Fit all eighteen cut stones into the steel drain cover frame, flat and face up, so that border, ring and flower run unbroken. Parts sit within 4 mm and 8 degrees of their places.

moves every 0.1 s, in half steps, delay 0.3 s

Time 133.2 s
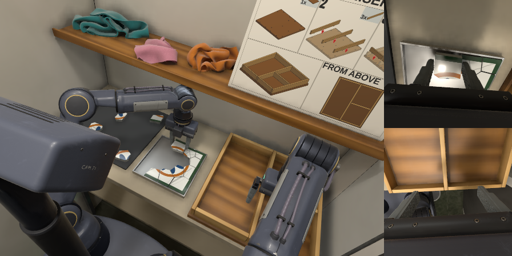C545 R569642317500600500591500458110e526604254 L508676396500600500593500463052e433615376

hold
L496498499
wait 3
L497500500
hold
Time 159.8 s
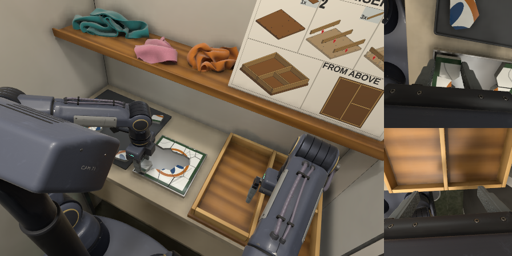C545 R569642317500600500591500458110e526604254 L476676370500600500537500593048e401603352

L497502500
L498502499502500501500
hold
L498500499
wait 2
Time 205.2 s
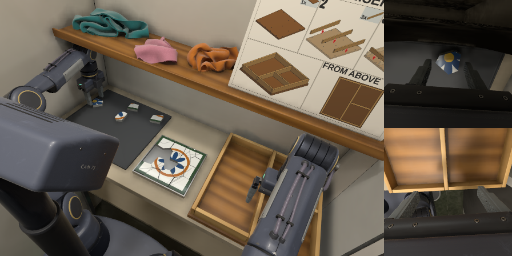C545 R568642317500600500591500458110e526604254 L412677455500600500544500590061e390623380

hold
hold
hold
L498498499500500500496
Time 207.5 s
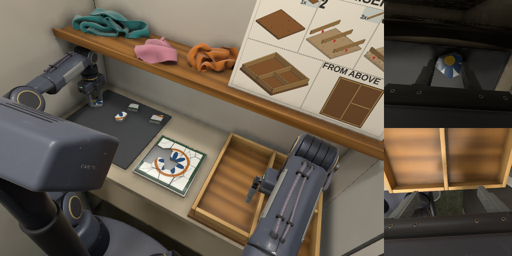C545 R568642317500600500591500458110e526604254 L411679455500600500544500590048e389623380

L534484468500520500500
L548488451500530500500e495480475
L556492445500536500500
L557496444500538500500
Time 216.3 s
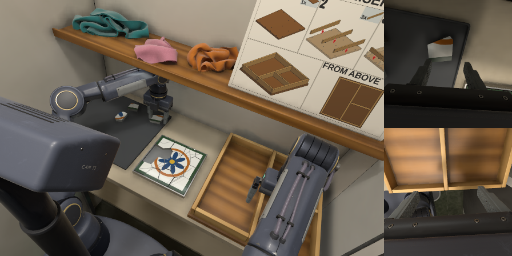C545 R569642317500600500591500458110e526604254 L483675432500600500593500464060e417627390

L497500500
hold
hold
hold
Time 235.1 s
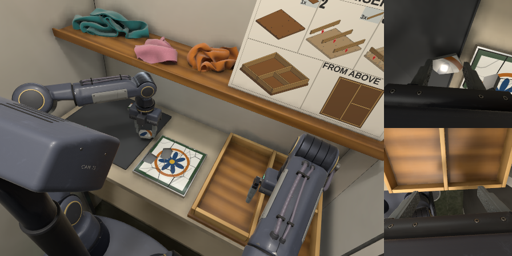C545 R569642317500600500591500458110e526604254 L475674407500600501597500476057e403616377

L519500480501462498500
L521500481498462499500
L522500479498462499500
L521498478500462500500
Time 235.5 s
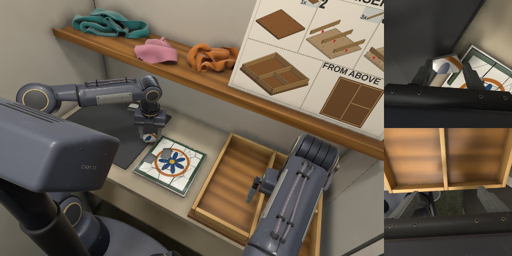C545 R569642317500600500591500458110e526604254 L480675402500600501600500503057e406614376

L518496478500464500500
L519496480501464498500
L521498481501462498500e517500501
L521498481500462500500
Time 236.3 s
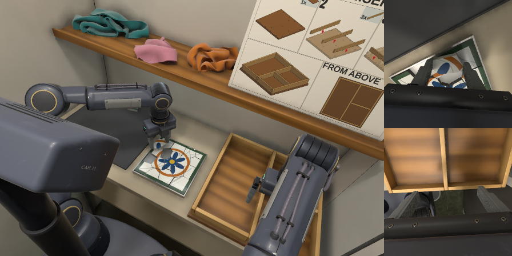C545 R569642317500600500591500458110e526604254 L489675394500600501583500556057e414613375

L519500480501464498500
L514500483500470500500
L511500486500476500500
L505500494500486500500
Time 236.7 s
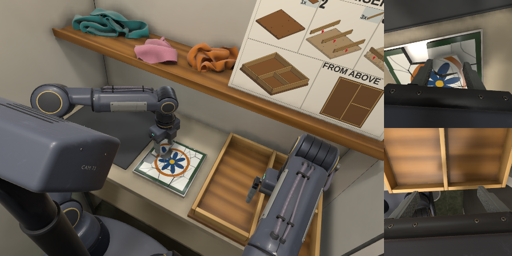C545 R569642317500600500591500458110e526604254 L494675390500600500564500577057e418611373

L500502497
hold
hold
hold
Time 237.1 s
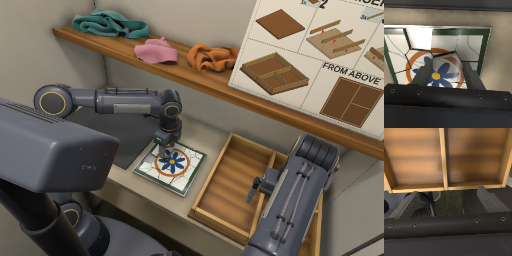C545 R569642317500600500591500458110e526604254 L497675387499600501549500587057e420611372

hold
hold
hold
L496498499
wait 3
L498500499
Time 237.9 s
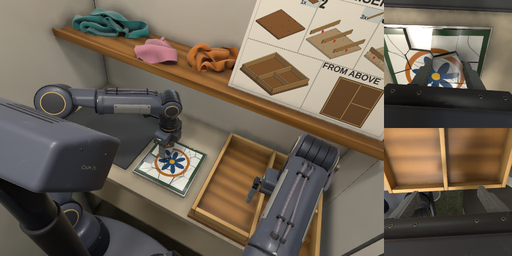C545 R569642317500600500591500458110e526604254 L497675387499600501549500587057e420611372

hold
L498502499
hold
L498502499
L498504499
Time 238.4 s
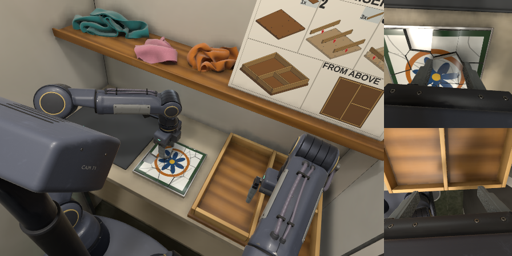C545 R569642317500600500591500458110e526604254 L497676387499600501549500587057e420611372

L498504499
L500504500
L498504499
L498504499
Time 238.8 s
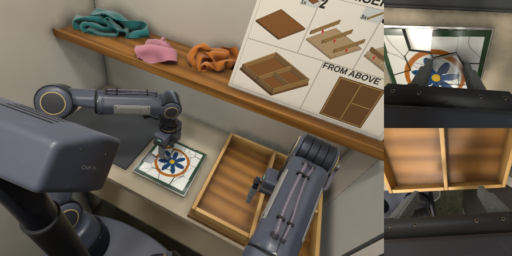C545 R569642317500600500591500458110e526604254 L497677387499600501549500587057e420611373

L498504499
L498504499
hold
hold
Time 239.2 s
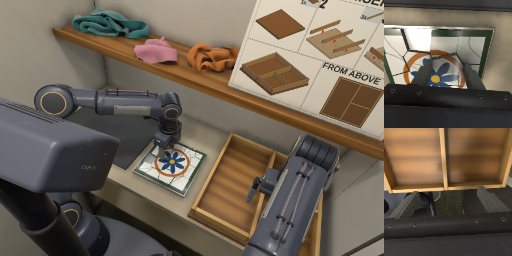C545 R569642317500600500591500458110e526604254 L497678388499600501549500587057e420611373

hold
L496498499
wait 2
L497498500
hold
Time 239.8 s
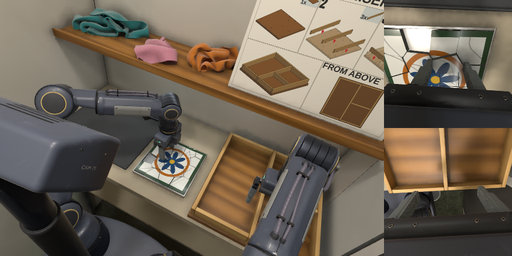C545 R569642317500600500591500458110e526604254 L497678387499600501549500587057e420611373

hold
hold
L498498499500500500514
L498498499500500500508
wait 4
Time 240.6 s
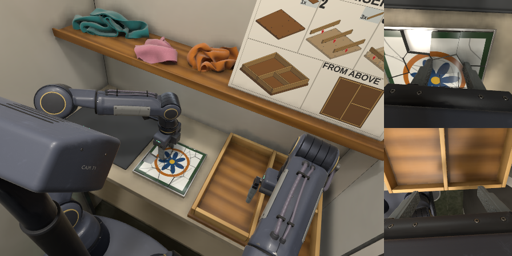C545 R569642317500600500591500458110e526604254 L496678388499600500549500587057e420611373

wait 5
L498494499
L497490500
L493488505500498500500
L481488523500496500500e485502506
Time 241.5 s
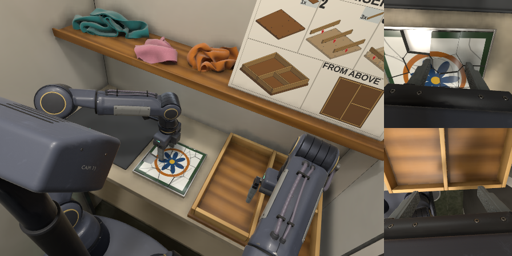C545 R569642317500600500591500458110e526604254 L496678388499600500549500587065e420611373

L470488545500494500495
L458490566500490497500
L449494577501488498500
L443496585500488500500
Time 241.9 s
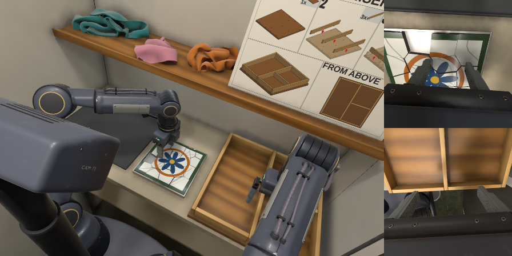C545 R569642317500600500591500458110e526604254 L495676390499600500548500588065e419611373

L444496586500490500496
L444500586500488500500e482516519
L444502586502488501496
L444502583502488501500
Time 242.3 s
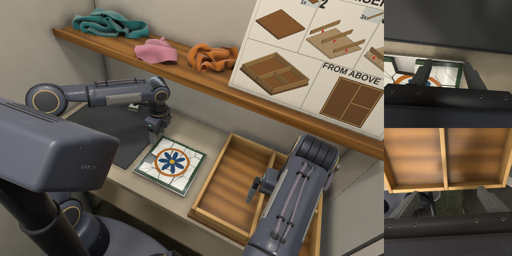C545 R569642317500600500591500458110e526604254 L485675406500600500541500591060e413612374

L443500585502488501500
L443500588500488500500
L444500586500488500500
L445500585501488498500
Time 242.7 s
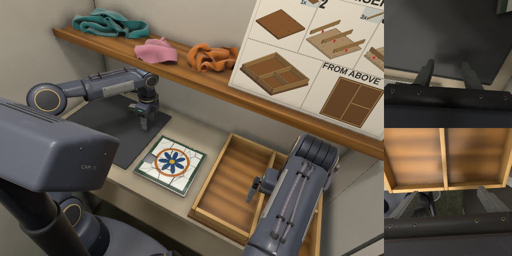C545 R569642317500600500591500458110e526604254 L473675424500600500533500594052e410615378

L450500578503490500500e505534535
L462502562502492501500e506530531
L475502539
L486500520500498500500
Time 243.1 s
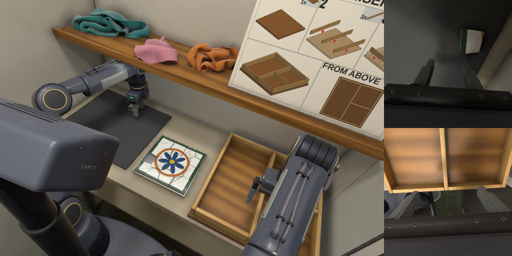C545 R568642317500600500591500458110e526604254 L462675441500600500525500597052e410620384

L495500506
L499500502
hold
hold
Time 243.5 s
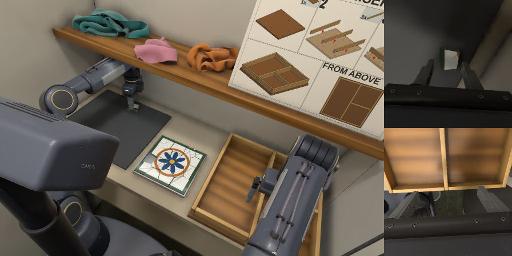C545 R568642317500600500591500458110e526604254 L455676453500600500521500598052e411625388

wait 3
L500498497
hold
hold
L500502497
L500506497
L500510497
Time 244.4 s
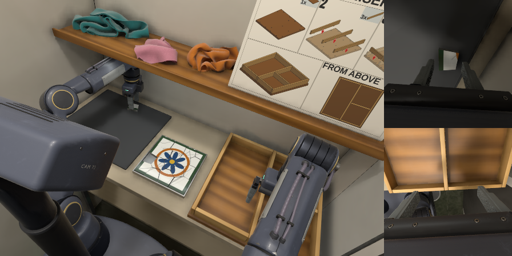C545 R568642317500600500591500458110e526604254 L455676453500600500520500598052e411625389

L498514499
L498512499
L498508499
L500504497
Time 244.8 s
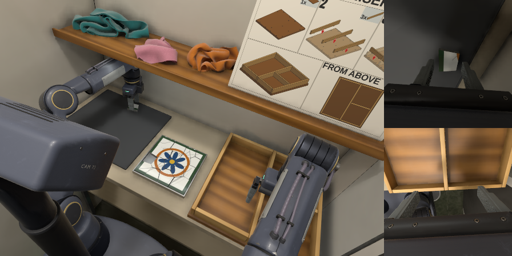C545 R568642317500600500591500458110e526604254 L455677453500600500520500598052e411625389

hold
hold
L498498499502500501496
hold
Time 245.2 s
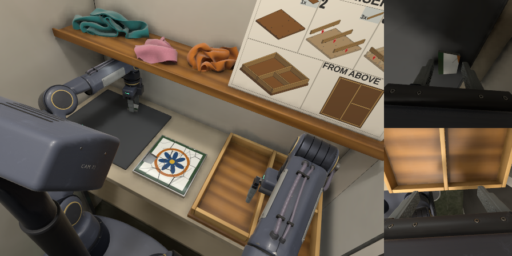C545 R568642317500600500591500458110e526604254 L455680453500600500520500598052e410625389

hold
L501498498500500500496
hold
L498498499500500500496
hold
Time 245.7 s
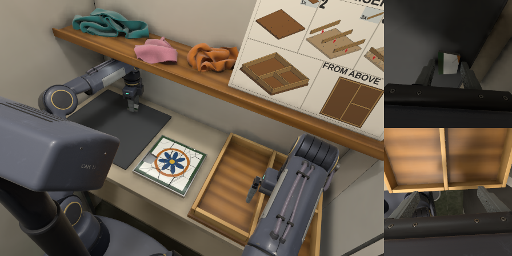C545 R568642317500600500591500458110e526604254 L455680453499600500520500598048e410625388

L498498499500498500496
hold
L500498497500500500496
hold
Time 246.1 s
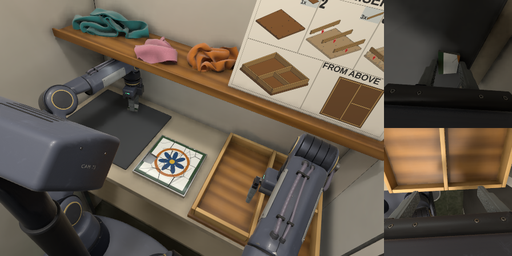C545 R568642317500600500591500458110e526604254 L455679453499600500520500598040e410625389

L498498499501500498496
hold
L498500499500500500500
hold
hold
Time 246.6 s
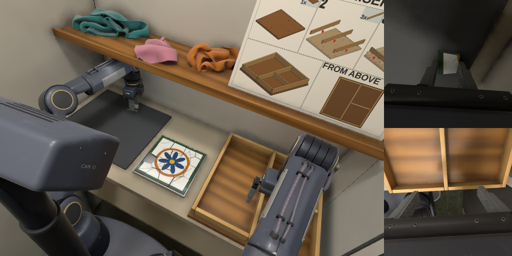C545 R568642317500600500591500458110e526604254 L455679453500600500520500598037e410625388

L500496497
L498494499
L498488499
L500484497
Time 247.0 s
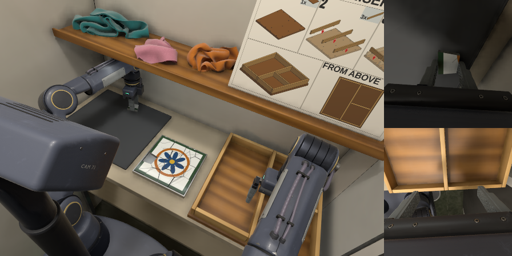C545 R568642317500600500591500458110e526604254 L455679453499600500520500598037e410625388

L502482491500504500500
L504482485500510500500
L509484471500522500500
L515488457500532500500
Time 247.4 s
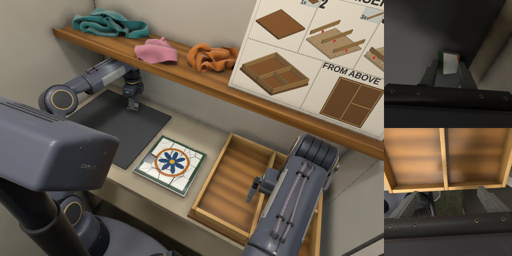C545 R568642317500600500591500458110e526604254 L455677452499600500520500598037e411624388

L517492449500536500500
L516496446500536500500
L516498446498536499500
L517498449498536499500e484490484
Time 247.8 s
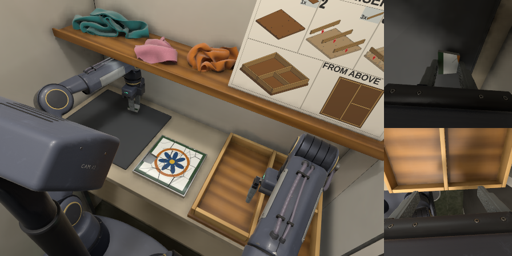C545 R568642317500600500591500458110e526604254 L457675446499600501537500593037e409622385

L517498449500536500500e484492484
L517498449500536500500
L517498449500536500500
L516498446500538500500
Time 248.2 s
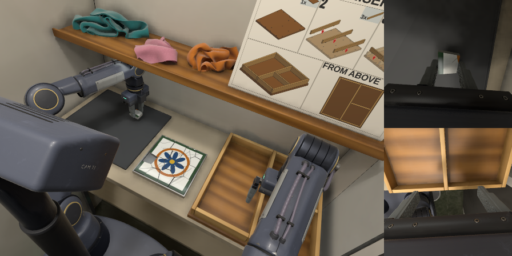C545 R568642317500600500591500458110e526604254 L461675435500600500561500579037e406618380

L516498446500538500500
L515500447498536499500
L518500447498536499500
L517498449500536500500
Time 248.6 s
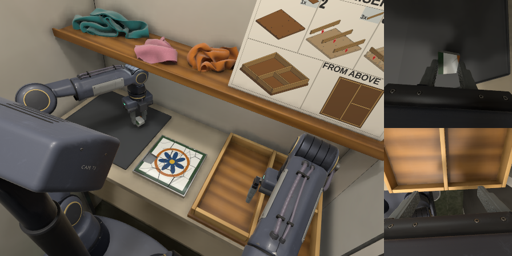C545 R568642317500600500591500458110e526604254 L465675425500600501578500562037e403615376

L518496447500536500500
L517498449500536500500
L517498449500536500500e495498496
L517498449500536500500
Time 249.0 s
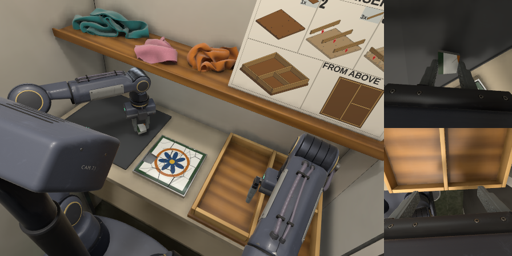C545 R568642317500600500591500458110e526604254 L469675413500600501593500535037e402613373

L515498450499536502500
L515498450500536500500
L517498449500536500500
L518498447500536500500
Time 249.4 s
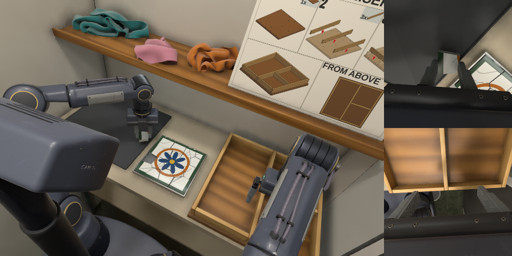C545 R568642317500600500591500458110e526604254 L473675402500600501600500509037e401612371

L517500449500536500500
L515502447498538499500
L515500447498536499500
L516498453500532500500
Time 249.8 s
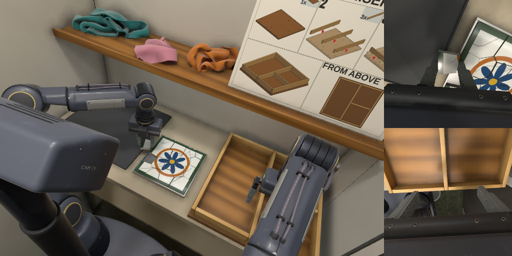C545 R569642317500600500591500458110e526604254 L477675392500600501598500482037e402611370

L512500463500526500500
L506502477500518500500e504504508
L500504487
L498504496500502500500
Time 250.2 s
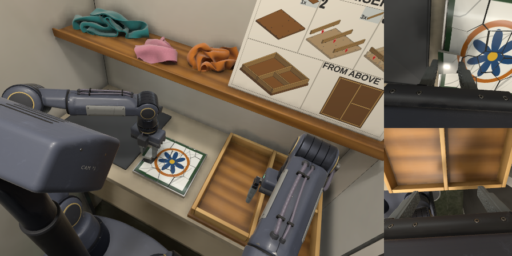C545 R569642317500600500591500458110e526604254 L480675381500600501591500458037e403610369

L498502499
hold
hold
hold
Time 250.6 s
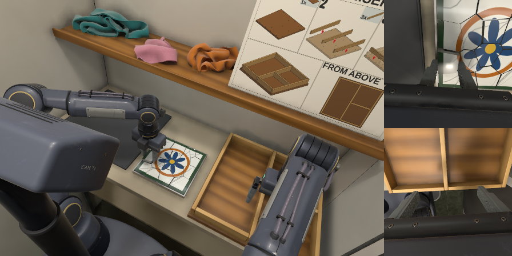C545 R569642317500600500591500458110e526604254 L481676379500600501588500452037e403611370

L498500499
hold
L497500500
L497500500
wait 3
L498500499500502500500
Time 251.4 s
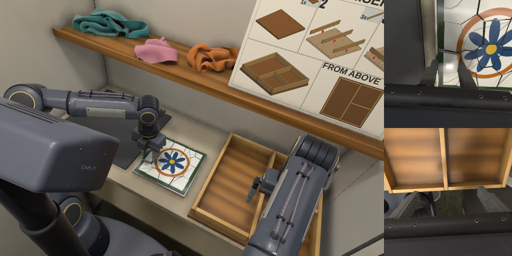C545 R569642317500600500591500458110e526604254 L481676379500600501588500453037e403611370

hold
L498500499
L498502499
L498504499
L498504499
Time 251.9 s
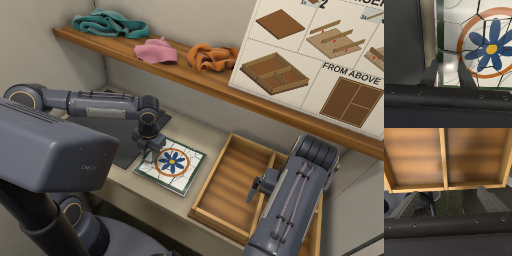C545 R569642317500600500591500458110e526604254 L481676379500600501588500452037e403611370

L498504499
L498504499
L498502499
hold
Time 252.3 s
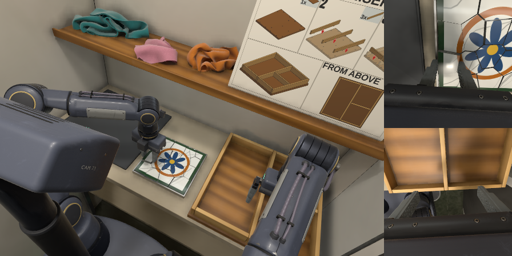C545 R569642317500600500591500458110e526604254 L481677380500600501588500452037e403611370

L498500499
hold
hold
L498498499
L498498499500500500514
L498498499500500500508
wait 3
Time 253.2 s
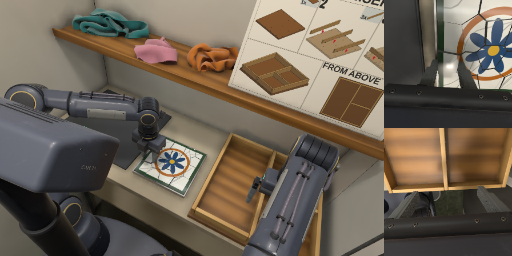C545 R569642317500600500591500458110e526604254 L481678380500600500588500452037e404611371

L498498499500500500496
hold
L498500499
hold
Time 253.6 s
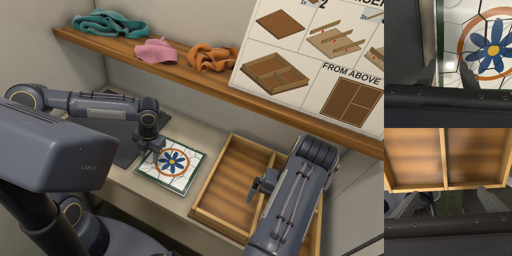C545 R569642317500600500591500458110e526604254 L481678380500600500588500452045e404611371

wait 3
L498498499500500500503
hold
hold
L498498499
L498494499
L500482497501500498497
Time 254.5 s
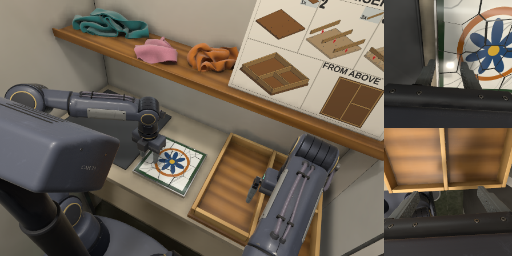C545 R569642317500600500591500458110e526604254 L481678380500600500588500452047e404611371

L499470494501500498503
L502452491
L505438488500500500525
L507430482
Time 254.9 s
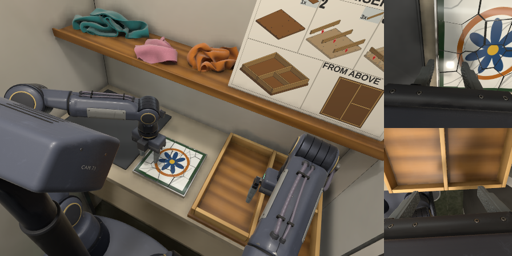C545 R569642317500600500591500458110e526604254 L481677380500600500588500452050e403611370

L509428476500500500540e514496499
L514430470500500500533
L515436466500500500530
L519442458
